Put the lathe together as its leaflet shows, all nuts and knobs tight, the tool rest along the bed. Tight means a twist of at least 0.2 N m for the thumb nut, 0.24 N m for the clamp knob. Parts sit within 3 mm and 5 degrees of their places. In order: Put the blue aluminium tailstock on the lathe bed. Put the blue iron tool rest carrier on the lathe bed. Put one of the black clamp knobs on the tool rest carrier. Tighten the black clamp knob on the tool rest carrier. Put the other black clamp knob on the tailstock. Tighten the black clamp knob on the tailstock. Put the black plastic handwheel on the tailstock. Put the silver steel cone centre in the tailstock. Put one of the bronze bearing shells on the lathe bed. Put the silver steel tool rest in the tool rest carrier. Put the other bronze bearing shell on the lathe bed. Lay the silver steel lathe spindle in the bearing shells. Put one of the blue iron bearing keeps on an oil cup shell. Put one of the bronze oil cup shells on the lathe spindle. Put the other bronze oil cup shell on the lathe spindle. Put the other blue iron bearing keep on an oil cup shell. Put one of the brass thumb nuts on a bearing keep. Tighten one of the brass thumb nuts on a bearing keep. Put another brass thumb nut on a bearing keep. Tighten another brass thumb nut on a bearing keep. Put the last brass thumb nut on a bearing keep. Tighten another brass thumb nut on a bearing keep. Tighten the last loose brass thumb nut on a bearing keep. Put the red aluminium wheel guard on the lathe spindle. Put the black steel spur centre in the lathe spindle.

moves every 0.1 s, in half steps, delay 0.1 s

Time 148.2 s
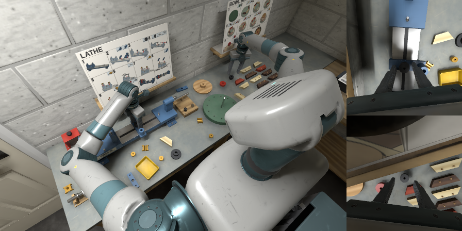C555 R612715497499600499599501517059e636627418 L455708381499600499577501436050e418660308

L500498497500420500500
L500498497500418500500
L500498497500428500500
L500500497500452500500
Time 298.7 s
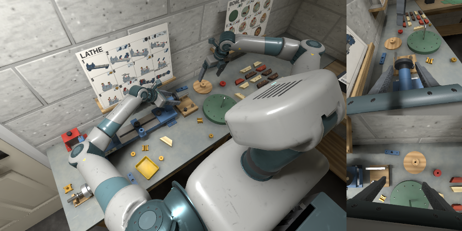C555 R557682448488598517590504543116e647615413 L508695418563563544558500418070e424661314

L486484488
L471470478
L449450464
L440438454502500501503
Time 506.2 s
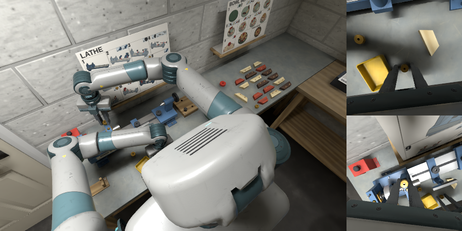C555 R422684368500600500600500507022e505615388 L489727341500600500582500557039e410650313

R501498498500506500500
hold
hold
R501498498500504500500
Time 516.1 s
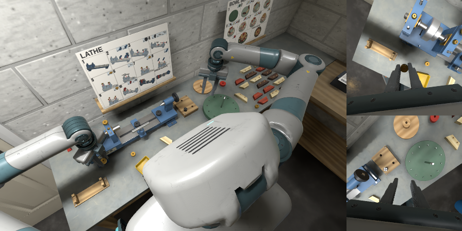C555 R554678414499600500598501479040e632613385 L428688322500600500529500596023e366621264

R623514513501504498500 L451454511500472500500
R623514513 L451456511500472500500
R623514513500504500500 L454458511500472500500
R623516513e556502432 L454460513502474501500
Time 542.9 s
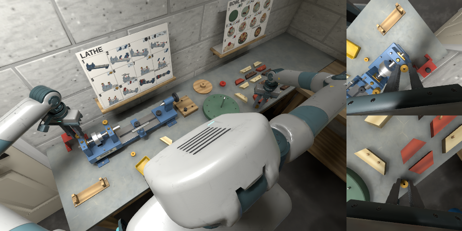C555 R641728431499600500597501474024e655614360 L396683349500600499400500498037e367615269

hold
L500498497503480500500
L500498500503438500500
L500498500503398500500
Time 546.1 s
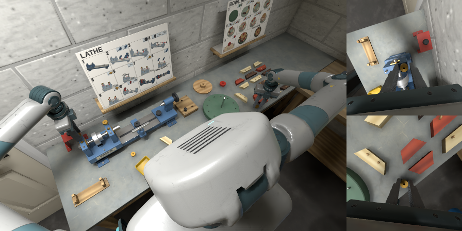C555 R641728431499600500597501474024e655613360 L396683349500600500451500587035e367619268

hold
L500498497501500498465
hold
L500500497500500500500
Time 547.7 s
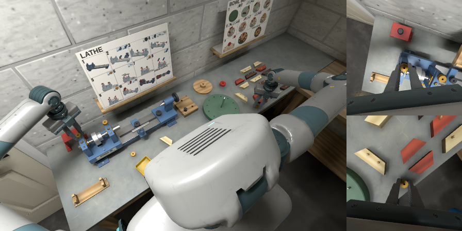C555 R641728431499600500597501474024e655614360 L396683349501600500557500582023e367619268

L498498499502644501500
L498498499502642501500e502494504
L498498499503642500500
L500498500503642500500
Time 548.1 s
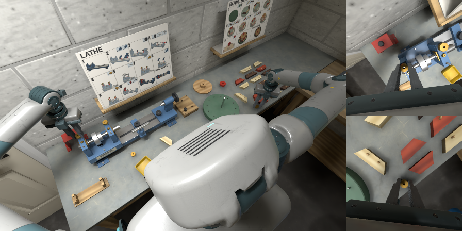C555 R641728431499600500597501474024e655614360 L396683349501600499599500515023e367618268

L501498498501642498500
L500498497500642500500e502496504
L500498497500642500500
L500498497502642501500
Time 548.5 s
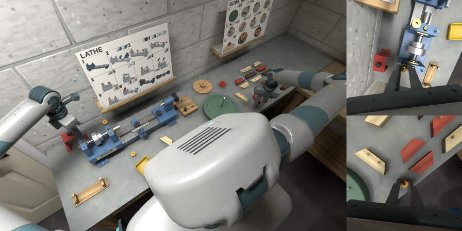C555 R641728431499600500597501474024e655614360 L396683349501600500579499439022e367617268

L500498497503642500500
L500498497503644500500e500494503
L500498497501644498500
L500498497503644500500
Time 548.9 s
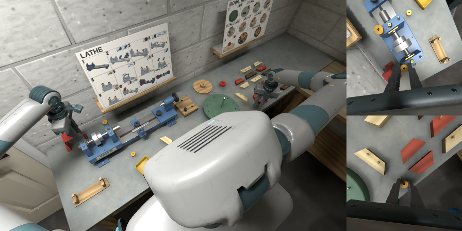C555 R641728431499600500597501474024e655613361 L396683349500600499510499401022e367617268

L501498498503642500500
L500498497501642498500e502496504
L500498497501642498500
L500498497501642498500
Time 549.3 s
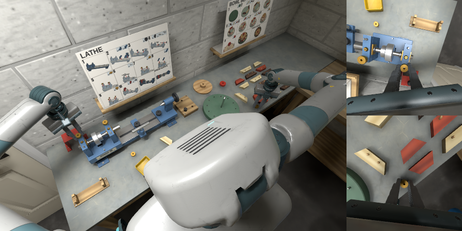C555 R641728431499600500597501474024e655614360 L396683349500600499435500424022e367616268

L500498497501634498500
L501498498501598498500
hold
L501498498501520498500
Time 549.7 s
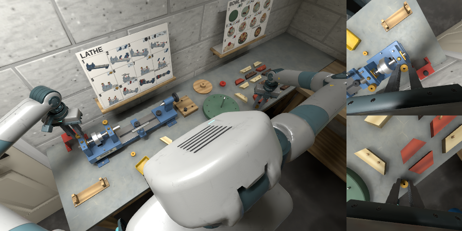C555 R641728431499600500597501474024e655613361 L396683349500600500401500489022e367616269

hold
hold
hold
L500498497501500498515
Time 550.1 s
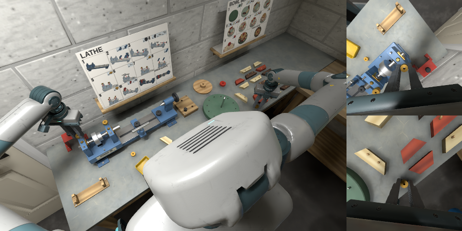C555 R641728431499600500597501474024e655613361 L396683349500600500400500498022e367616269

L500498497501500498513
L500498497
hold
L500498497500476500500
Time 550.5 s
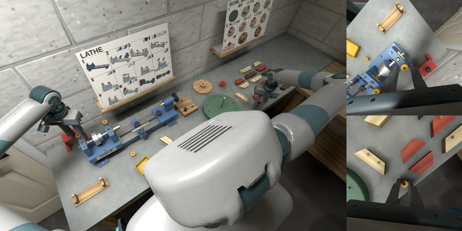C555 R642728431499600500597501474024e655613361 L396683349500600500400500498035e367616268

L500498497500434500500e500496503
L500498497500394500500
L500498497500372500500
L500498497500364500500
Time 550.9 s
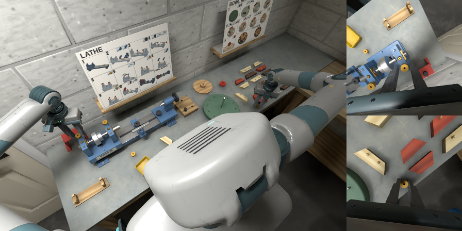C555 R641728431500600500597500474024e655614360 L396683349500600500405500470035e367616268

L498500496498362499500e502502504
L498500496498362499500
L498500496500362500500
L500500497500362500500
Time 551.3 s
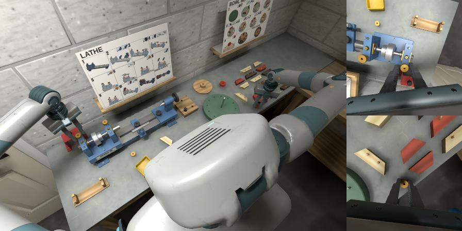C555 R641728431499600500597501474024e655614360 L396683349501600500453500412035e367616268

L500498497499362502500e502502504
L500498497497362500500
L500498497497362500500
L500500497500360500500e502502504
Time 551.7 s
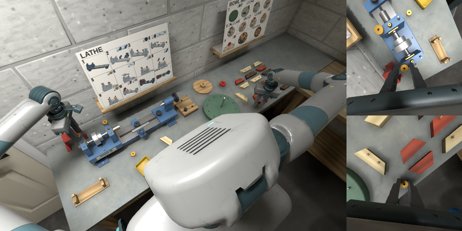C555 R641728431499600500597501474024e655614360 L396683349501600500529500404035e367617268

L500500497500360500500
L500498497500362500500
L500498497500362500500
L500498497500362500500e502502504
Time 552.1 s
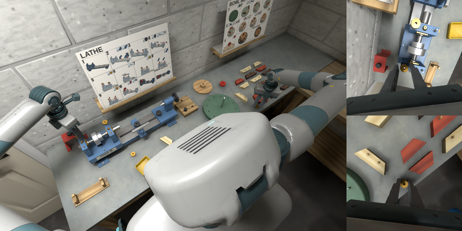C555 R641728431499600500597501474024e655614360 L396683349501600500589499454035e367617268

L500498497500362500500
L500498497498362499500
L500498497498362499500
L500498497498360499500e502502504
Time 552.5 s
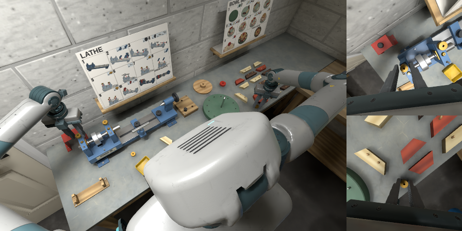C555 R641728431499600500597501474024e655613360 L396683349500600500595500530035e367618268

L501500496500360500500
L501498496500362500500
L501498496500362500500
L498498496500362500500e502504504
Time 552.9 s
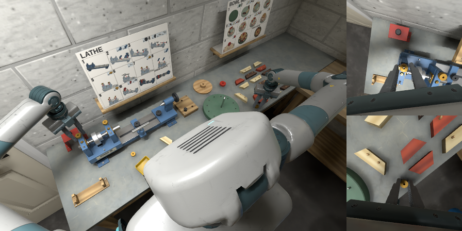C555 R641728431499600500597501474024e655613360 L396683349501600500545500589035e367618268

L497500497500362500500
L498500499500376500500
L500500497500404500500
L500500497500438500500
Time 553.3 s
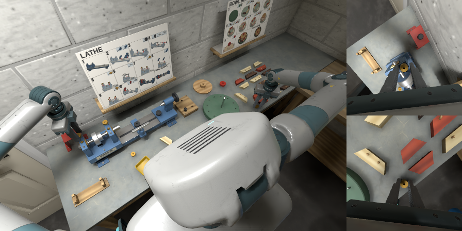C555 R641728431499600500597501474024e655614360 L396683349501600500470500595035e367619268

L500500497500468500500
hold
hold
L498498496500500500465
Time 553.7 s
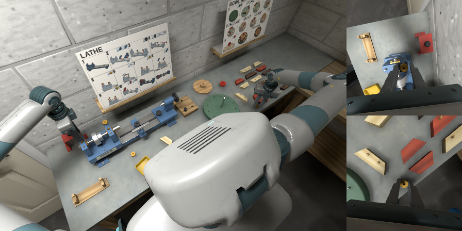C555 R641728431499600500597501474024e655613360 L396683349500600500445500584035e368620268

hold
hold
hold
hold
hold
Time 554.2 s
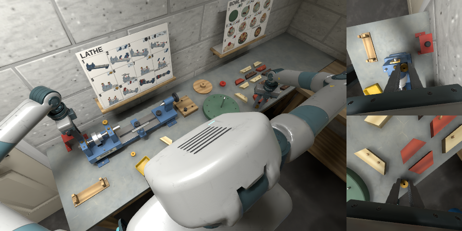C555 R641728431499600500597501474024e655613360 L396683349501600500445500584023e368620268

L500498497500542500500e500494503
L500498497500584500500
L500498497501618498500
L498498496501628498500
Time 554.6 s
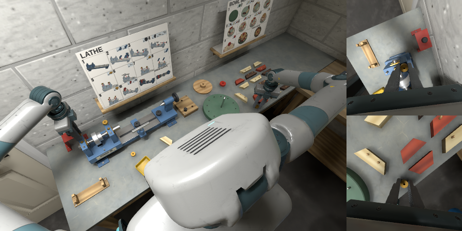C555 R641728431499600500597501474024e655614360 L396683349501600500469500595023e367620268

L497498497501630498500e500492503
L497498497502630501500
L498498499502632501500
L498498499503632500500
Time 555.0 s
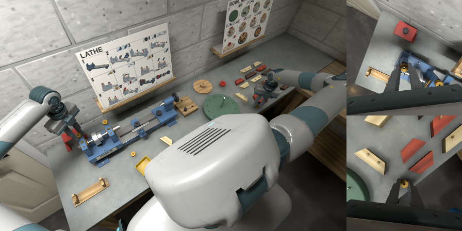C555 R641728431499600500597501474024e655614360 L396683349501600499542500591023e367619268

L498498499503632500500e502494504
L498498499503632500500
L498498499503632500500
L500498500503632500500
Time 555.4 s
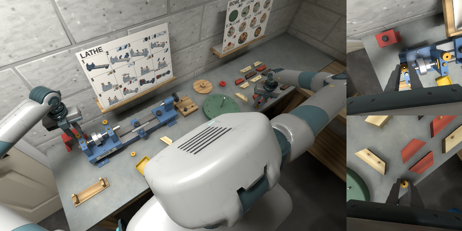C555 R641728431499600500597501474024e655613360 L396683349501600499592500538023e367618268

L500498500503632500500
L500498500503632500500e500494503
L500498500501632498500
L500498500501632498500
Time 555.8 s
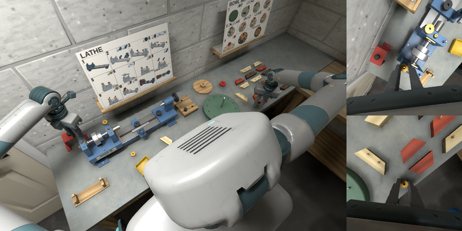C555 R641728431499600500597501474024e655613361 L396683349501600500594499465023e367618268

L500498500501632498500
L502498501503632500500e502498504
L503498500503632500500
L503498500503628500500
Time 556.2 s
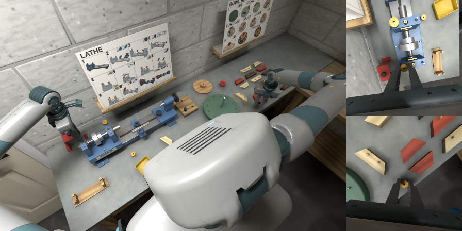C555 R641728431499600500597501474024e655614360 L396683349501600499544499410023e367617268

L503498500503606500500
L503498500501582498500
L504498498501560498500e500494503
L503498497501552498500
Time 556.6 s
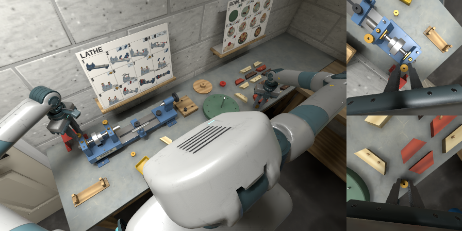C555 R641728431499600500597501474024e655613361 L396684349500600499487499401023e367617269

L503498497501548498500
L503498497501548498500
L503498497501548498500
L501498498501548498500
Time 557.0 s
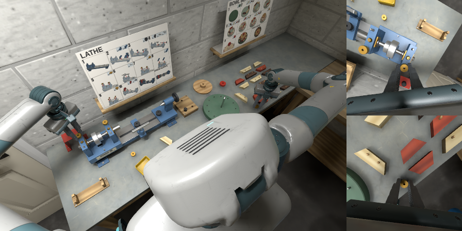C555 R641728431499600500597501474024e655614360 L396684349500600499460500408023e367616269

L501498498501548498500
L501498498501548498500
L501496498501548498500
L501496498501548498500
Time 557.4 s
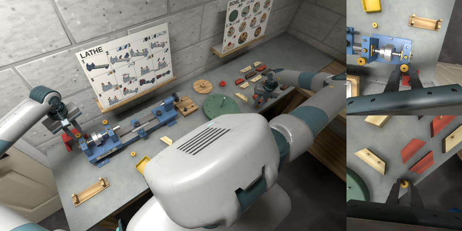C555 R641728431499600500597501474024e655614360 L396684349500600499437500423023e367616269

L501496498501548498500
L501496498503546500500
L501496498503538500500e500494500
L500496497501528498500
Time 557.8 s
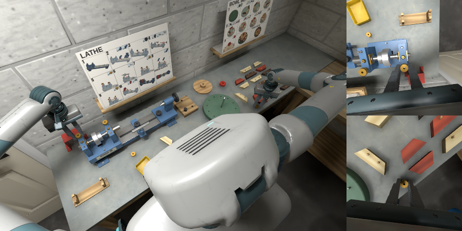C555 R641728431499600500597501474024e655614360 L396684349500600499419500442023e367616269

L500498497500492500500
hold
hold
hold
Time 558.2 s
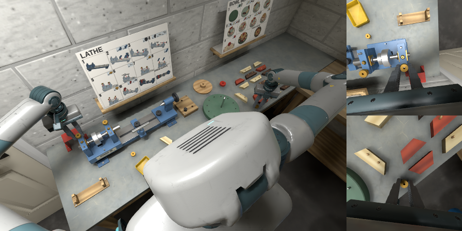C555 R641728431499600500597501474024e655613360 L396684349500600500418500442023e367616269

hold
L501498496500502500500
L501498496500506500500
L501498496500508500500
L501498496500510500500
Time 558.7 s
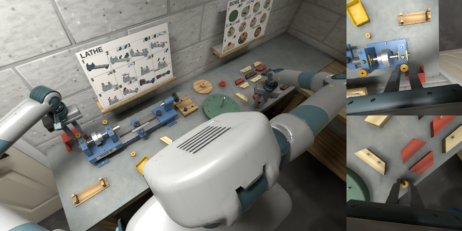C555 R641728431499600500597501474024e655613360 L396684349500600500419500442023e367616269

L501498496500508500500
L501498496500508500500
hold
L501498496500506500500
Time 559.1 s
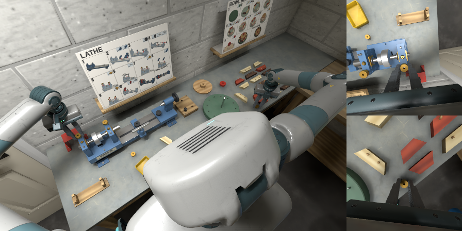C555 R641728431499600500597501474024e655613360 L396684349500600500416500445023e367616269

hold
L501498496500506500500
hold
hold
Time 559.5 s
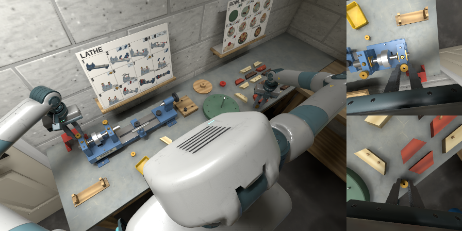C555 R641728431499600500597501474024e655613360 L396684349500600500415500447023e367616269

L501498496500504500500
L501498496500506500500
hold
L501498496500506500500
hold
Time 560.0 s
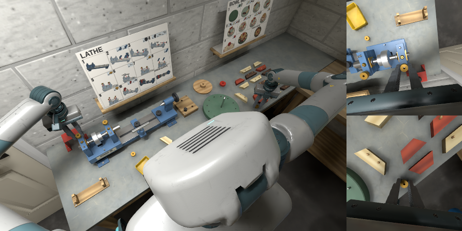C555 R641728431499600500597501474024e655613360 L396684349500600500415500448023e367616269

L501498496500506500500
L500498497500500500500
hold
hold
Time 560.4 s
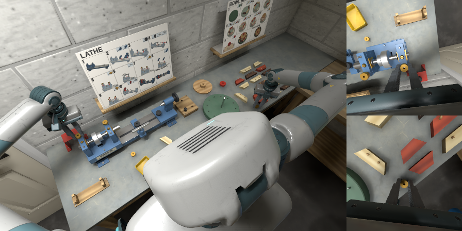C555 R641728431499600500597501474024e655613360 L396684349500600500414500449023e367616269

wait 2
L500498497500502500500
L500498497500504500500
L500498497500506500500
L500498497500508500500
L498498496500508500500
hold
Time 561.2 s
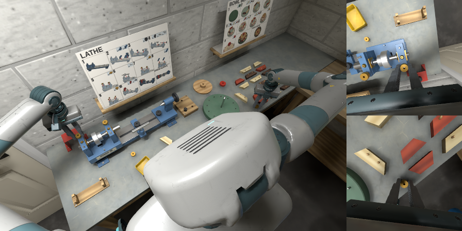C555 R641728431499600500597501474024e655613360 L396684349500600499413500450023e367616269

L500498497500498500500
hold
hold
hold
